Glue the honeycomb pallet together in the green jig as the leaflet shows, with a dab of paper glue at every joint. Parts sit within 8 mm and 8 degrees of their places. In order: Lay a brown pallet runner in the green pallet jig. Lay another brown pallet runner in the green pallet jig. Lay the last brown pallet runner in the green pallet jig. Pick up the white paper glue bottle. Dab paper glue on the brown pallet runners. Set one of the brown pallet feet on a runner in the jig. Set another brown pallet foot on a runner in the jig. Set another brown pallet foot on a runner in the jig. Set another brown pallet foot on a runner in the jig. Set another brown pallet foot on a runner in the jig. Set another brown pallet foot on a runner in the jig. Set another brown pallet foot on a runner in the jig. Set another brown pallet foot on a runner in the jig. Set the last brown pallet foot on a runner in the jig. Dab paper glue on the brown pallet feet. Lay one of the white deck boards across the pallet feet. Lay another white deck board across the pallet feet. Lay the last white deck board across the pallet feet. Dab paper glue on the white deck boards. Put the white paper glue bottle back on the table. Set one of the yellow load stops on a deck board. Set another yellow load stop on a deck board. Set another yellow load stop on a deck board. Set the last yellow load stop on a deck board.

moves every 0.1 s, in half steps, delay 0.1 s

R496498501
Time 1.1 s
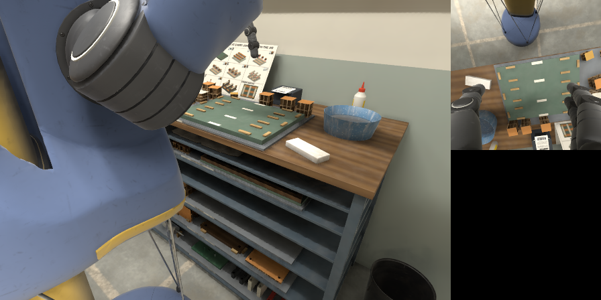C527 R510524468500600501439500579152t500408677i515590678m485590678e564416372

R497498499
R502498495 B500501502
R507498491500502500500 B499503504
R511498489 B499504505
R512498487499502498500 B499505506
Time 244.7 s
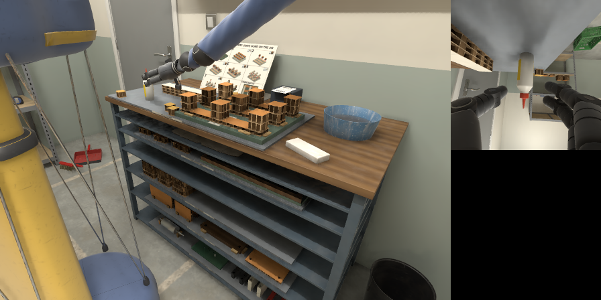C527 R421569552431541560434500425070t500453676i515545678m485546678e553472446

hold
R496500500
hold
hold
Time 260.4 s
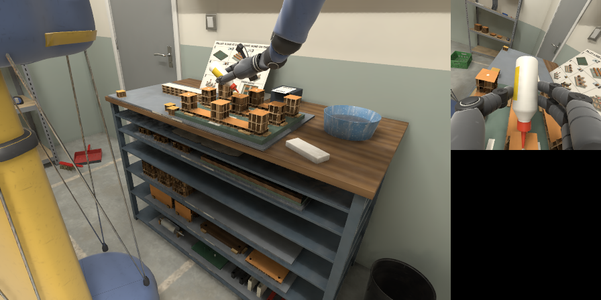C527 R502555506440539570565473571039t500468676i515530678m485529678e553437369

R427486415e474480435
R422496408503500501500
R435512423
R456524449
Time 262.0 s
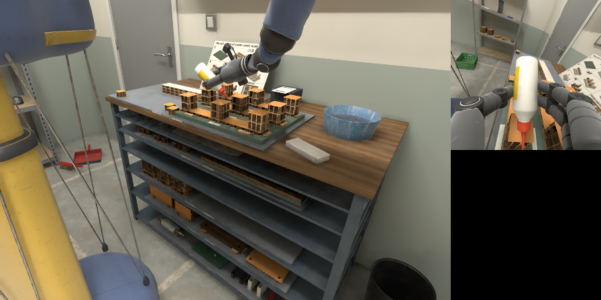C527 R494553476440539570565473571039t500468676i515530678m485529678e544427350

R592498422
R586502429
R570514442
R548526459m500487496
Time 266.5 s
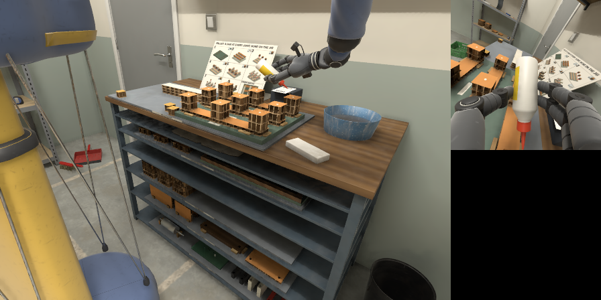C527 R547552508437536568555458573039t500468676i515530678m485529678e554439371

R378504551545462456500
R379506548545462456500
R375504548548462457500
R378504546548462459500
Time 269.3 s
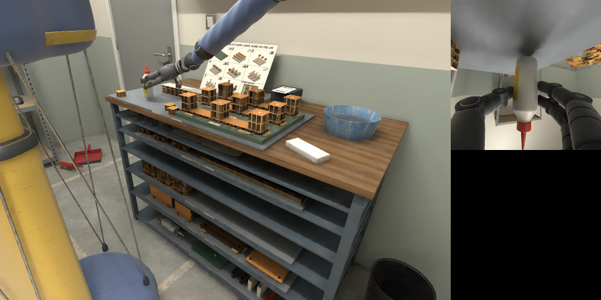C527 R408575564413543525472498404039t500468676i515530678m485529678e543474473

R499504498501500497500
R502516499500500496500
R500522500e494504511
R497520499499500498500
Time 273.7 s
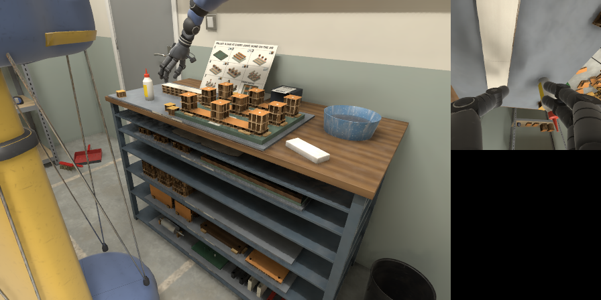C527 R436569574458589516453494412066t500455677i515544678m485544678e542451483

R548500539472516440500e403468635
R539506534475514448500
R524518523483508464500
R511524511491504478500
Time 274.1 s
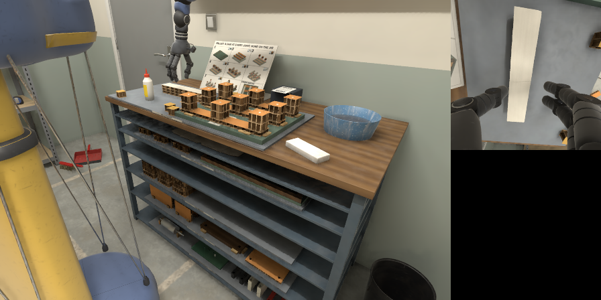C527 R446570581494600502443498418067t500454676i515544678m485544678e526443507

R503520501
hold
R497500497
hold
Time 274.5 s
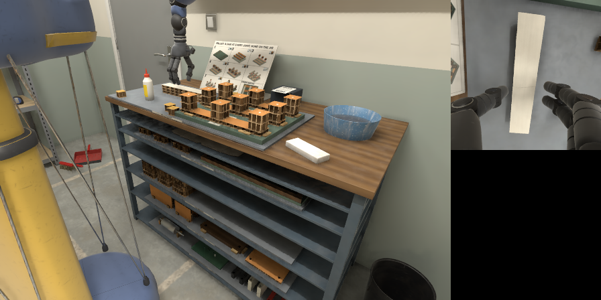C527 R447573582500600500442500419067t500454676i515544678m485544678e519443514

hold
hold
R493508505500502500500
R488520509500504500500
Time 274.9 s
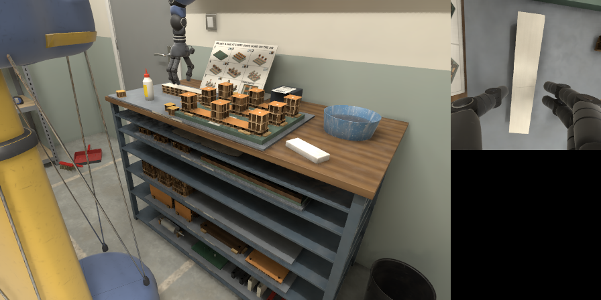C527 R447574582500600500442500419067t500454676i515544678m485544678e519443514

R485534512500506500500
R487542511502506499500
R491540506
R496526500
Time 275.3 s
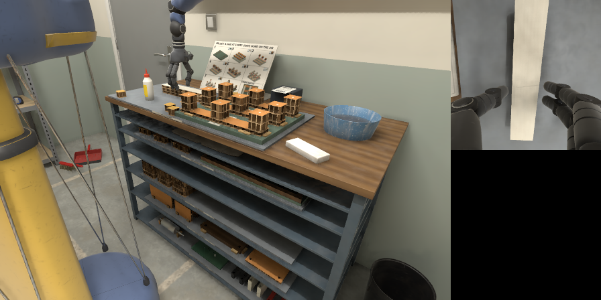C527 R445582584500600500439500421067t500454676i515544678m485544678e516448517

R497510499
R497502499500500500500
R497498499
Rt500504500i500496500m500496500
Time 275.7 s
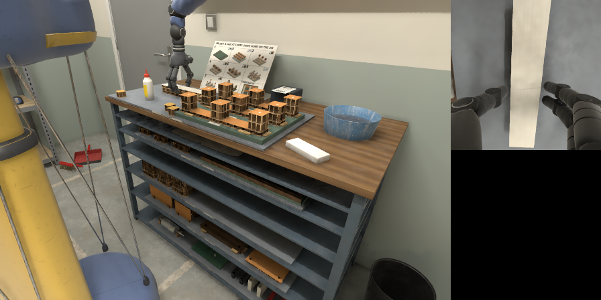C527 R445584584500600500439500421067t500454676i515544678m485544678e515451517

Rt500510500i500495500m500495500
Rt500505500i500495500m500495500
Rt500505500i500495500m500495500
Rt500503500i500495500m500495500
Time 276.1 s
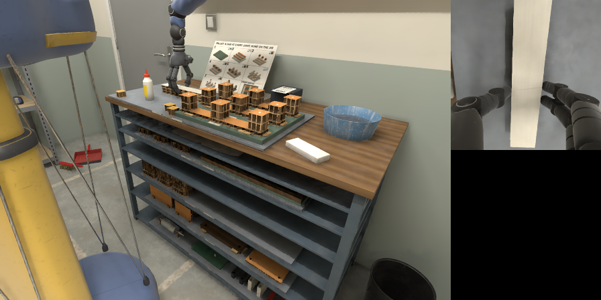C527 R445585584500600500439500421056t500461677i515539678m485539678e515451517

Rt500501500i500499500m500499500
R497498499t500512497i500492498m500492498
Rt500523493i500484496m500484496
Rt500527492i500480495m500480495
Rt500523493i500482496m500482496
Ri500481496m500481496
Rt500521494i500482496m500483496
Rt500519495i500484497
R497494499i500485497m500485497
R497478499t500518496
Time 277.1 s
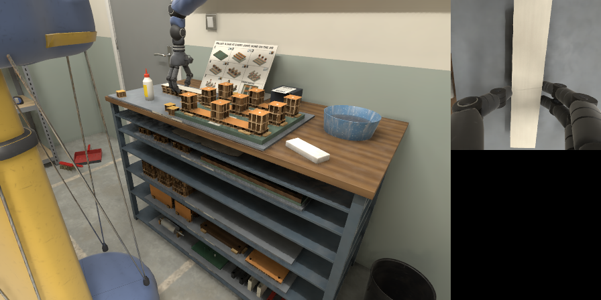C527 R445585584500600500439500421050t500464676i515537678m485537678e515451517

R500454496500502500500t500517496e507476495
R513424484500506500500i500486497m500486497e524454480
R528404467500512500500e540446465
R552416443500522500500t500516496i500487497m500487497e563458436
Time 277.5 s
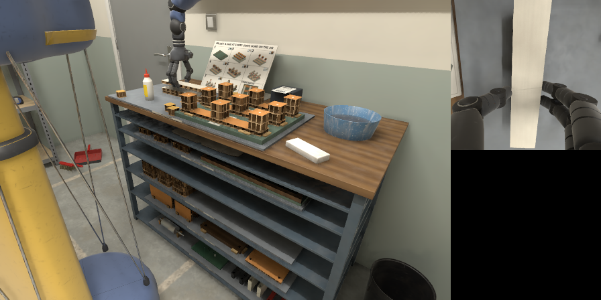C527 R446576583500600500437500422050t500464676i515537678m485537678e518445516

R574438425500532500500e576472416
R586466412498538501500e579488402
R590478408497540499500
R590490408497538499500
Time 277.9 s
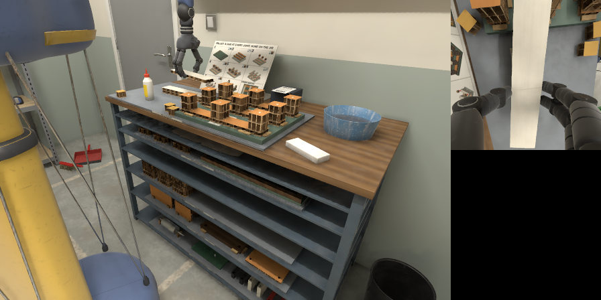C527 R460563570500600501423501437051t500464676i515537678m485537678e533438499

R589492411498538501500
R589494409498538501500e562500380
R590492406497540499500e558498380
R588492407497540499500e551500379
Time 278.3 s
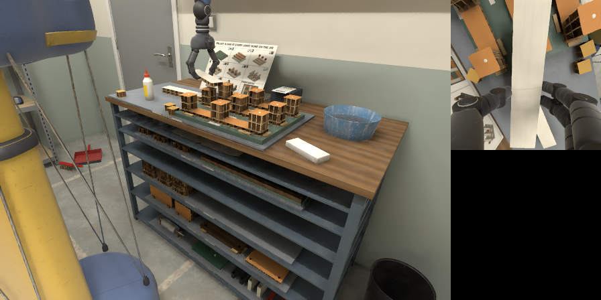C527 R480562551500600501408500460051t500464676i515537678m485537678e547438475

R587492409499538498500e542502373
R589492411499538498500e539504370
R589492409498538501500e533506366
R590492408498540501500e525506363
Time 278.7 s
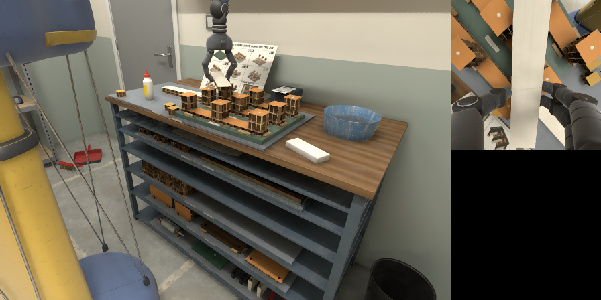C527 R499560532500600501401500487051t500464676i515537678m485537678e556438449

R590492408500540500500e519506363
R587492409499538498500e510506369
R587492411499538498500e504506374
R587492411497538499500e496508377
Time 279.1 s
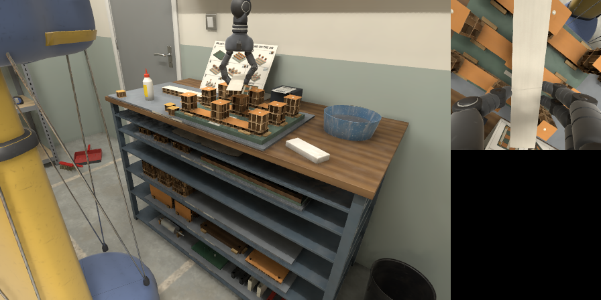C527 R516560515500600501401499513051t500464676i515537678m485537678e560439420

R589492409498538501500e492508376
R589492409500538500500
R589494411499538498500
R586498414499538498500
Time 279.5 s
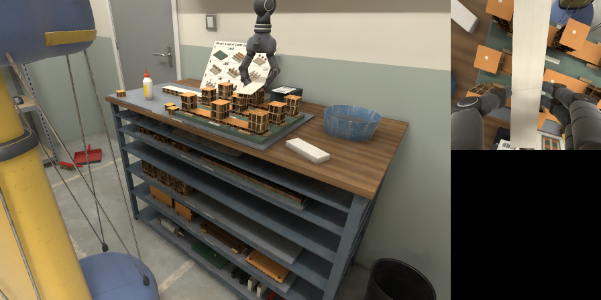C527 R535558497499600500408499539051t500464676i515537678m485537678e559440393

R578504421499534498500
R550518448499522498500
R519528477499510498500
R501522497
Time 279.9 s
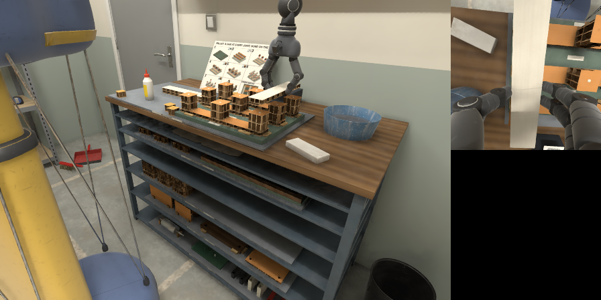C527 R554560479499600501422499562051t500464676i515537678m485537678e555441376

R496510501
hold
hold
hold
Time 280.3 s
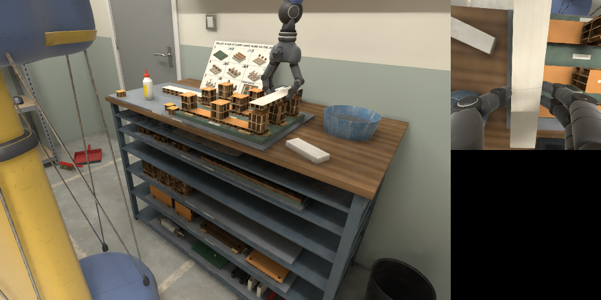C527 R554564479500600500423500563051t500464676i515537678m485537678e555442376

hold
hold
hold
hold
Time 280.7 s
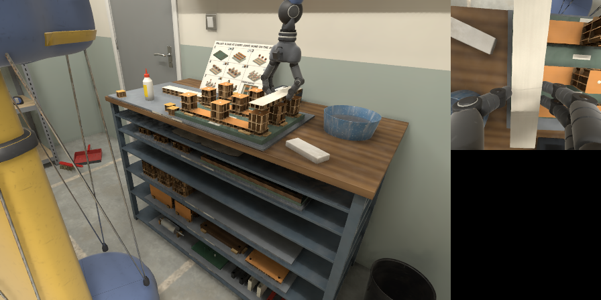C527 R554564478500600500423500563051t500464676i515537678m485537678e555442376

hold
R497496499
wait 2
R497510497
R498522494
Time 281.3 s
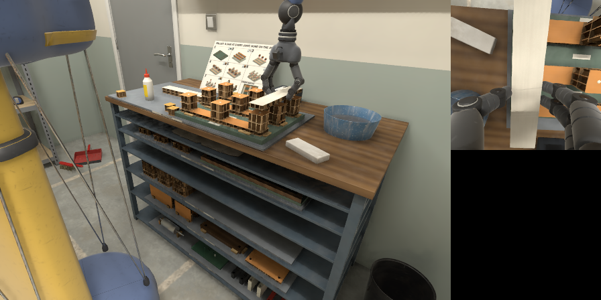C527 R554564479500600500423500563051t500464676i515537678m485537678e555442376

R499524492
R499518496
R497510497
hold
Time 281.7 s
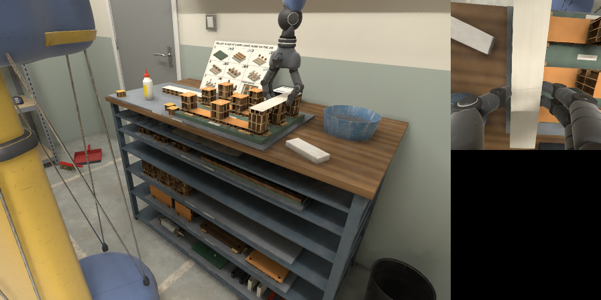C527 R555568478500600500423500563050t500464676i515536678m485536678e555442377

hold
R497498499
hold
R497498499
hold
R497496499
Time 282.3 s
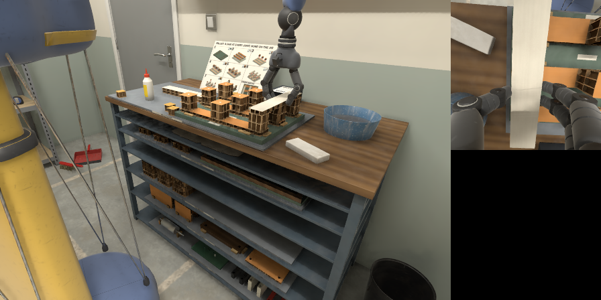C527 R555568478500600500423500563050t500463676i515536678m485536678e555442377

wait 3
Ri500488498m500488498
R497498497t500508498i500494499m500494499
R497500497t500499500i500499500m500500499
R497502499t500498500i500501500m500501500
Rt500497500i500503500m500503500
Rt500497500i500504500m500504500
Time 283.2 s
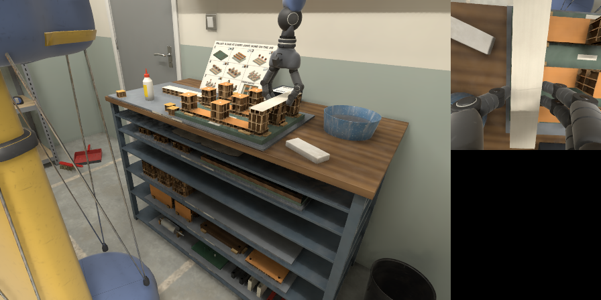C527 R555569478500600500423500563054t500461676i515538678m485538677e555442377

Rt500493500i500507500m500506500
Rt500494500i500505500
Rt500496500i500503500
hold
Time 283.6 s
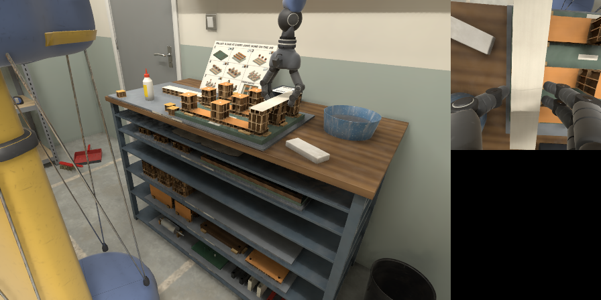C527 R555569478500600500423500563066t500455676i515544678m485544678e555442377

hold
R497484499
R497464497
R481446512500494500500
R455438537500482500500
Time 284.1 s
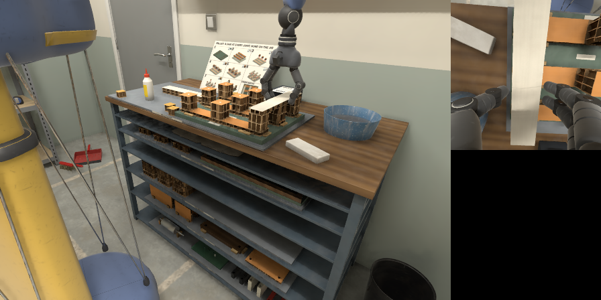C527 R555566478500600500423500563067t500455676i515544678m485544678e555442376

R431450564498472501500
R415472583498466501500
R409494590498462501500
R406502589500462500500
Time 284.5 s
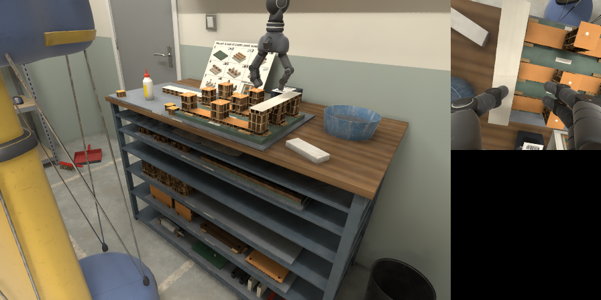C527 R545557487500600500414500552067t500455676i515544678m485544678e558441387

R406504587500462500500e514496617
R405504585500462500500e507494620
R404502588500460500500e502496629
R406506587500462500500e495502627
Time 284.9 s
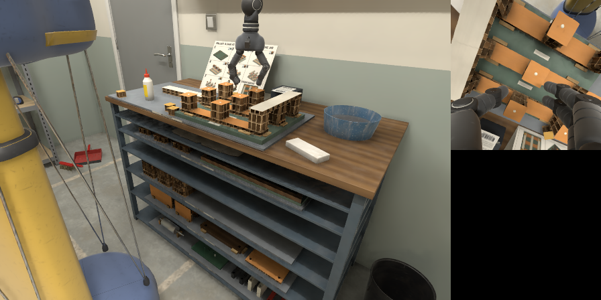C527 R526558506500600500404500527067t500455676i515544678m485544678e561440413

R406504589503462501500e489504623
R406504587501462502500e482506623
R406504587501462502500e477506621
R406504587503462501500e469504627
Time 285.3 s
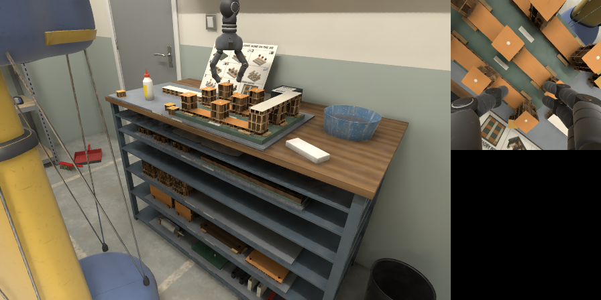C527 R504560527500600499400500495067t500455676i515544678m485544678e558440441

R409506586502462499500
R410504583502462499500e459494618
R409504584501464502500
R407504586501464502500e444478619
